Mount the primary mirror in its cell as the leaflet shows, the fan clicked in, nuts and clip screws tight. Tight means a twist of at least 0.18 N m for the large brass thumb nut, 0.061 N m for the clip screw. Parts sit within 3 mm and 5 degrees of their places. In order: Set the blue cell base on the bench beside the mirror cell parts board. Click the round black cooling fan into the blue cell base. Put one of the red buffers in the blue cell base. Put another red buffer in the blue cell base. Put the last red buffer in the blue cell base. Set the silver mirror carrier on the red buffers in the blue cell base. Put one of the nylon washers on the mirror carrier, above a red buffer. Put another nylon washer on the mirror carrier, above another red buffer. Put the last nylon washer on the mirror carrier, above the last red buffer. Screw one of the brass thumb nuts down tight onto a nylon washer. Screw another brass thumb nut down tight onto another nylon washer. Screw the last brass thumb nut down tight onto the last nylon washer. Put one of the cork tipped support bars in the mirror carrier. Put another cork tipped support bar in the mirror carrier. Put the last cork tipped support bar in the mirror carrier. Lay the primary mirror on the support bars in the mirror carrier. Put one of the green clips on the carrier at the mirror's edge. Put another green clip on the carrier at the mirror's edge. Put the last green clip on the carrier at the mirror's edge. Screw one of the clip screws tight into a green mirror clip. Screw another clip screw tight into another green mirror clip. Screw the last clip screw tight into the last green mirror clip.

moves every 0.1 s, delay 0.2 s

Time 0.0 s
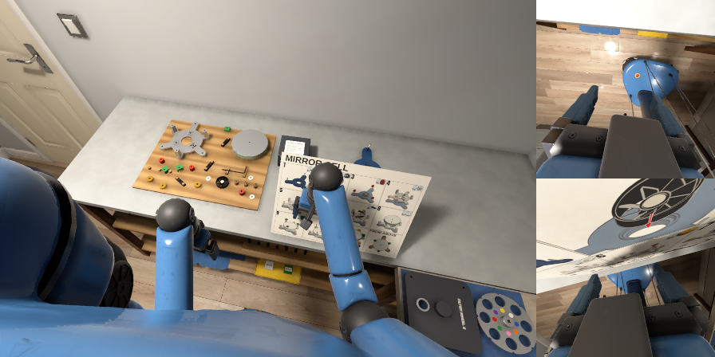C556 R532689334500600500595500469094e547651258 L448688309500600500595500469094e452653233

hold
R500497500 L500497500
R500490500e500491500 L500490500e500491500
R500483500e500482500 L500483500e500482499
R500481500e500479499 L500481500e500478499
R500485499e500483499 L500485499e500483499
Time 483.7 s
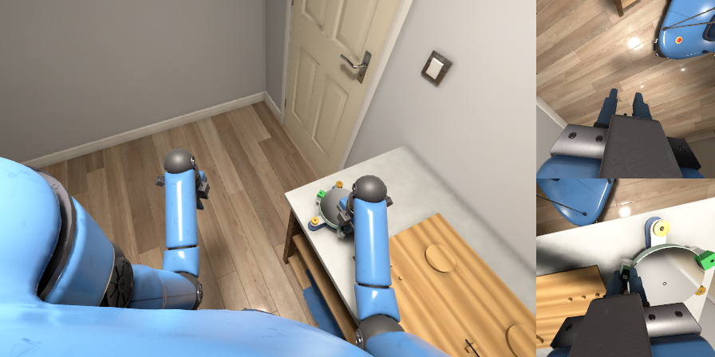C556 R560696330500600500451500587016e555654252 L442695352503600503479504402030e449656274

R499500500500504500500
R499500500500524500500
R499500500500545500500
R499500500500555500500
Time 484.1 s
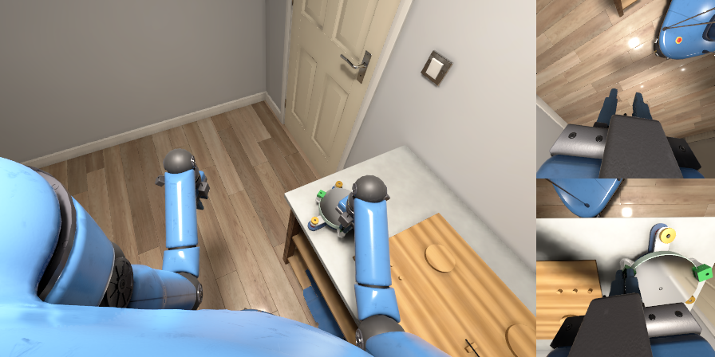C556 R560696330500600500444500583006e555654252 L442695353503600503479504402030e449656274

R499500500500556500500
R499500500500556500500
R499500501500556500500
R499500501500556500500
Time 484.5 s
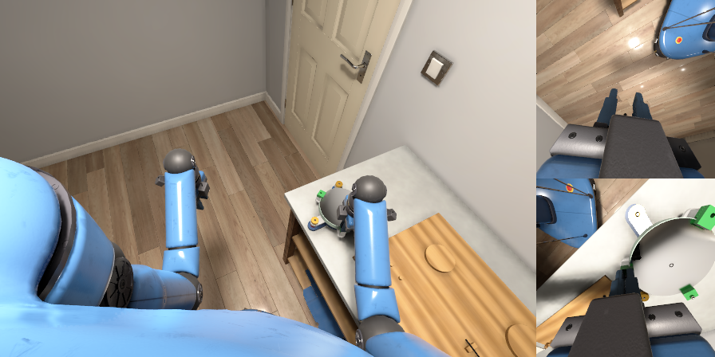C556 R560696330500600500517500599006e555654252 L442695353503600503479504402030e449656274

R499501501500557500500
R500501501501556500500
R500501501501556500500
R500501501500556501500
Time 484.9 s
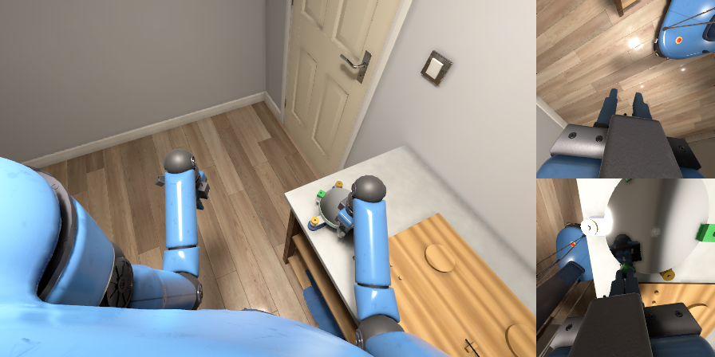C556 R560696330500600500586500551006e555654252 L442695353503600503479504402030e449656274

R500501501500556501500
R500501501501557500500
R500501501501557500500
R500501501500556500500
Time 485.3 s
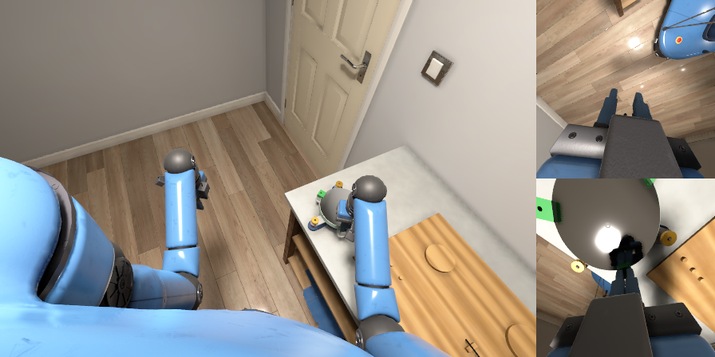C556 R560696330500600500591500458006e555654252 L442695353503600503479504402030e449656274

R500501501500556500500
R500501501500556500500
R500501501501556500500
R500501501501557500500
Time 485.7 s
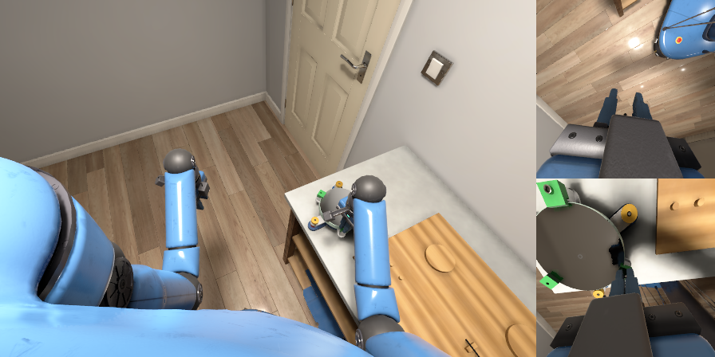C556 R560696330500600500537500407006e555654252 L442695353503600503479504402030e449656274

R500501501500557500500
R500501500500557500500
R500501500501556500500
R500501500501556500500
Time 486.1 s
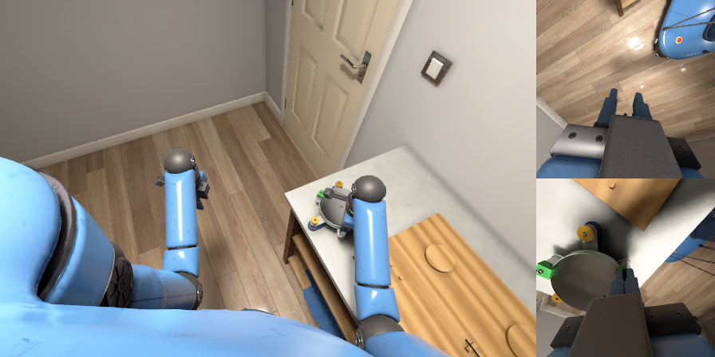C556 R560696330500600500454500411006e555654252 L442695353503600503479504402030e449656274

R500501500500553500514
R500501500500533500510
hold
hold
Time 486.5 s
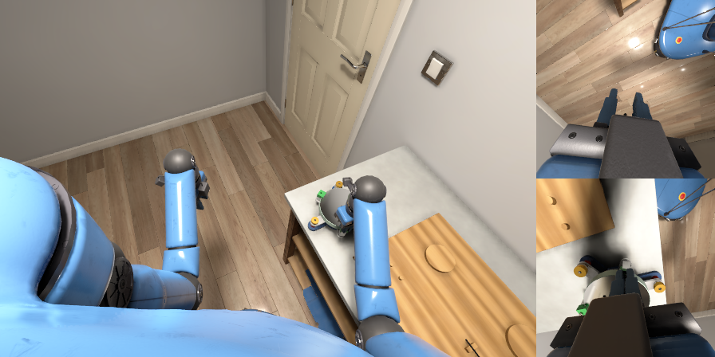C556 R560696330500600500403500476006e555654252 L442695353503600503479504402030e449656274

hold
hold
hold
hold
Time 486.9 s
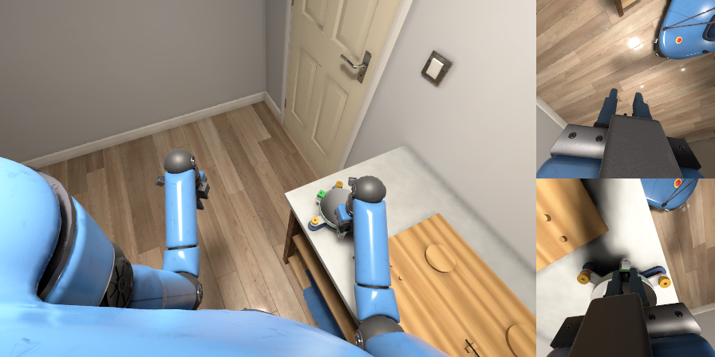C556 R560697330500600500401500485016e555654252 L442695352503600503479504402030e449656274

R500499500500476500500
R500498500500452500500
R500498500500445500500
R500499500500444500500
R500500500500444500500
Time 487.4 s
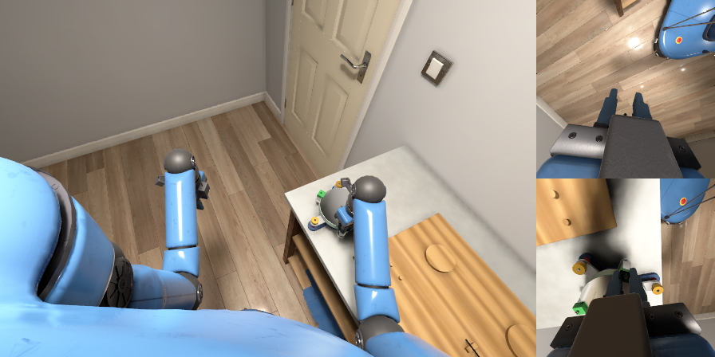C556 R560696330500600500413500451016e555654252 L442695353503600503479504402030e449656274

R500500500500444500500
R500499500500444500500
R500499500500443500500
R500500500500443500500
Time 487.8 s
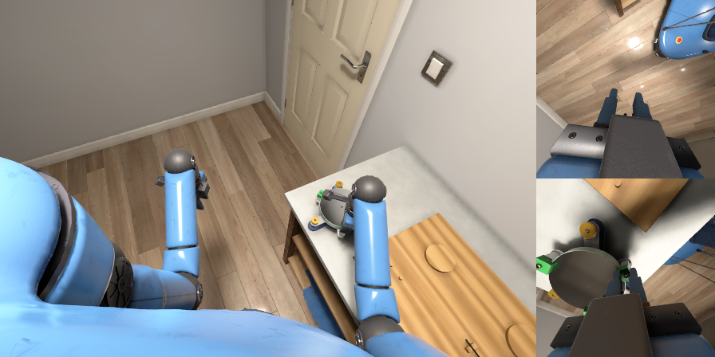C556 R560696330500600500480500402016e555654252 L442695353503600503479504402030e449656274

R500500500500444500500
R500500500500444500500
R500499500500444500500
R500499500500444499500
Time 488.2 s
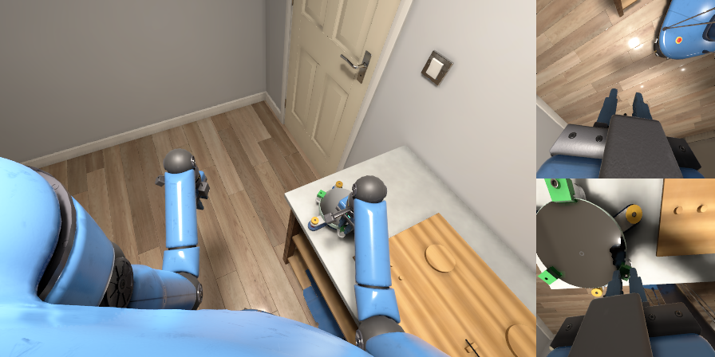C556 R560696330500600500570500428016e555654252 L442695352503600503479504402030e449656274

R500500500500444499500
R499500499500444500500
R500499500500444500500
R500499500500444500500
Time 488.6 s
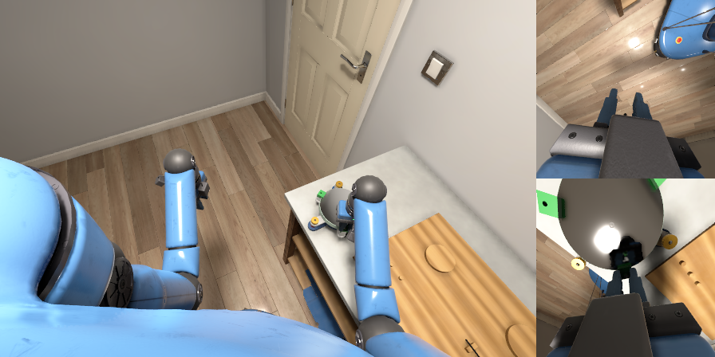C556 R560696330500600500600500496016e555654252 L442695353503600503479504402030e449656274

R500500500500443500500
R500500500500443499500
R500500500500444499500
R500500500500444500500
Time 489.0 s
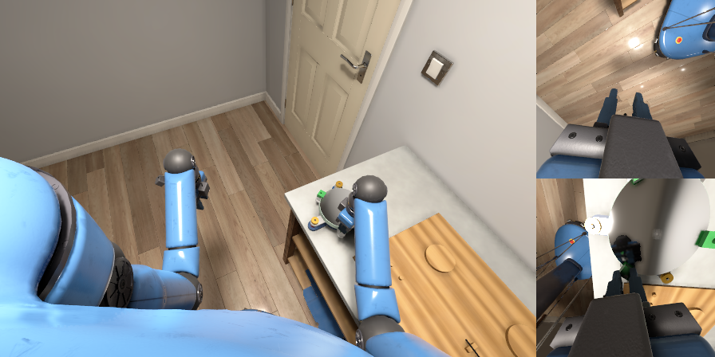C556 R560696330500600500560500580016e555654252 L442695353503600503479504402030e449656274

R500500499500444500500
R500500499500443500500
R500501500500447500484
R500501500500468500500
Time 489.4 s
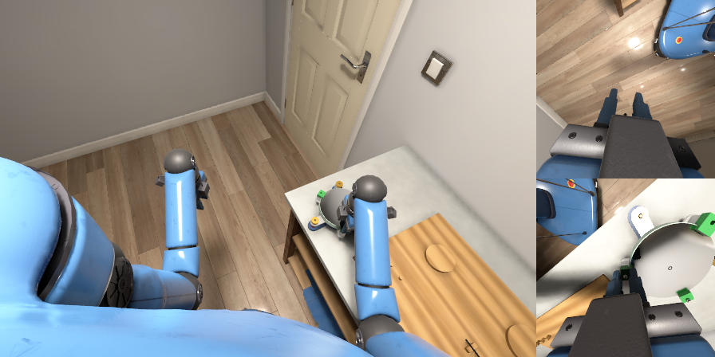C556 R560696330500600500489500599016e555654252 L442695352503600503479504402030e449656274

R500500500500489500500
hold
hold
hold
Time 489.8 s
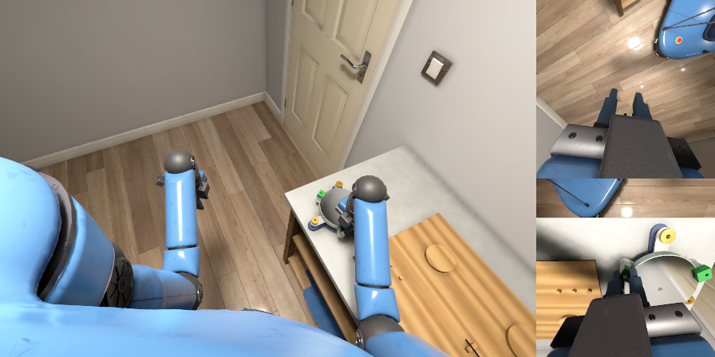C556 R560696330500600500442500581011e555654252 L442695352503600503479504402030e449656274

R499500500500504500500
R499500500500523500500
R499500500500542500500
R499500500500551500500
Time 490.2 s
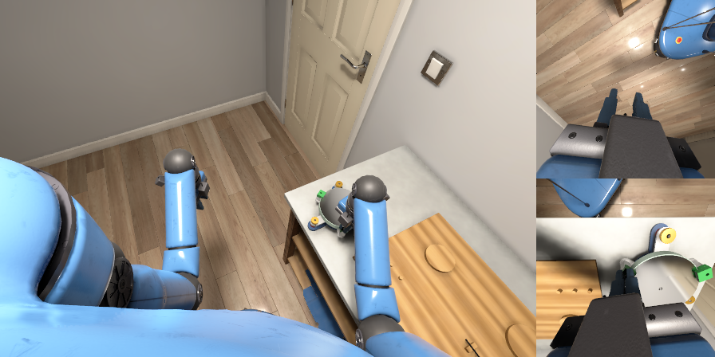C556 R560696330500600500448500585006e555654252 L442695353503600503479504402030e449656274

R499500500500553500500
R499500500500553500500
R499500501500553500500
R499500501500553500500
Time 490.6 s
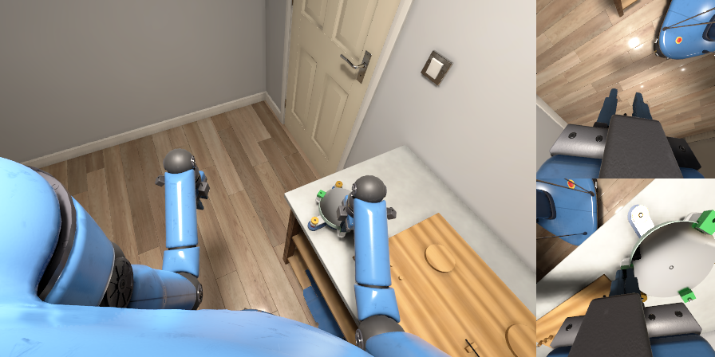C556 R560696330500600500511500599006e555654252 L442695353503600503479504402030e449656274

R499500501501553500500
R499500501501553500500
R499500501500553500500
R499500501500553500500
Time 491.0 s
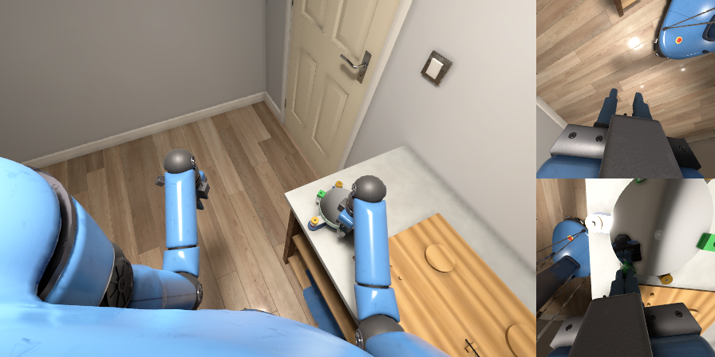C556 R560696330500600500585500552006e555654252 L442695353503600503479504402030e449656274

R500500501501554500500
R500500501501554501500
R500500501501553501500
R500500501500553500500
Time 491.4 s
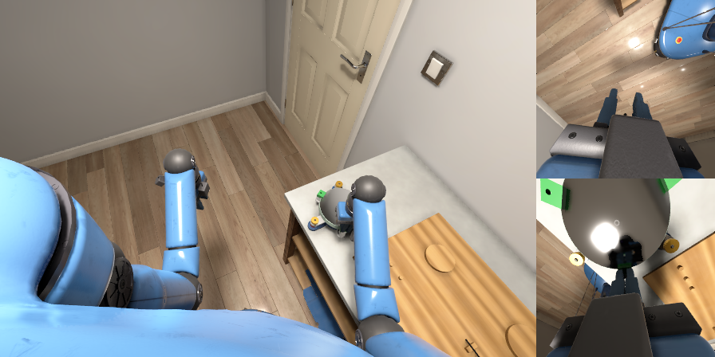C556 R560696330500600500597500475006e555654252 L442695353503600503479504402030e449656274

R499500500500553500500
R499500500500553500500
R499500500500549500500
R499500500500531500500
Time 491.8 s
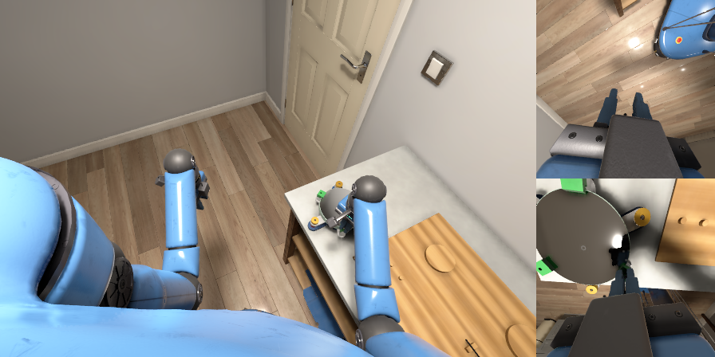C556 R560696330500600500549500413007e555654252 L442695353503600503479504402030e449656274

hold
hold
hold
R500500501500512500500
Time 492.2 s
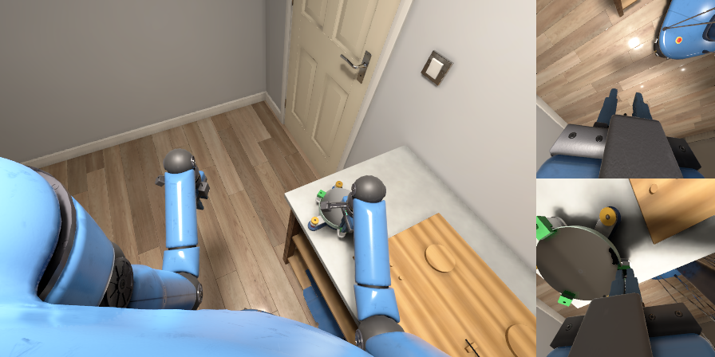C556 R560696330501600500513500401006e555654252 L442695353503600503479504402030e449656274

R500500501500524500500
R500500501501527500500
R500500501501525500500
R500500500500516500500
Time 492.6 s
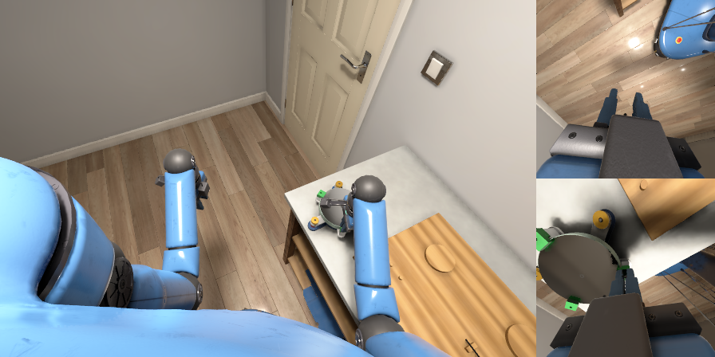C556 R560696330500600500491500400007e555654252 L442695353503600503479504402030e449656274

R500500500500506500500
hold
hold
R500500500500520500500
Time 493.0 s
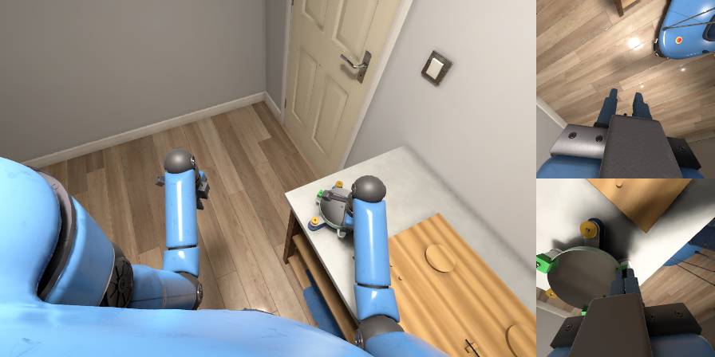C556 R560696330500600500472500404007e555654252 L442695353503600503479504402030e449656274

R500500500500541500500
R500500500501548500500
R500500500501548500500
R500500500500548500500
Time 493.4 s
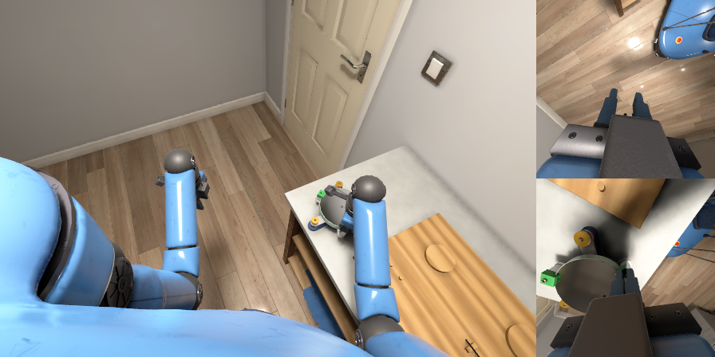C556 R560696330500600500444500417007e555654252 L442695353503600503479504402030e449656274

R500500500500545500500
R500500500500528500500
hold
hold
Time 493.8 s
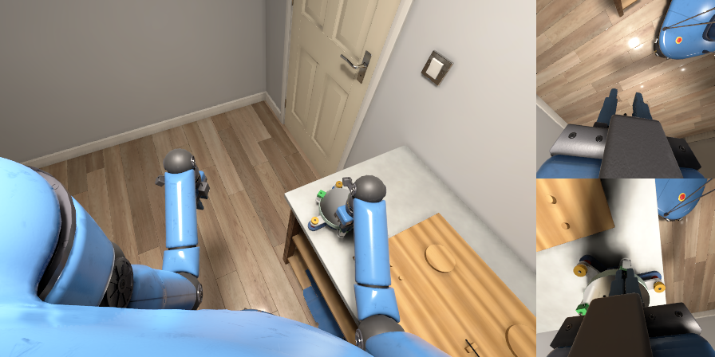C556 R560696330500600500404500473007e555654252 L442695353503600503479504402030e449656274

hold
R500500500500500500515
R500500500500500500510
hold
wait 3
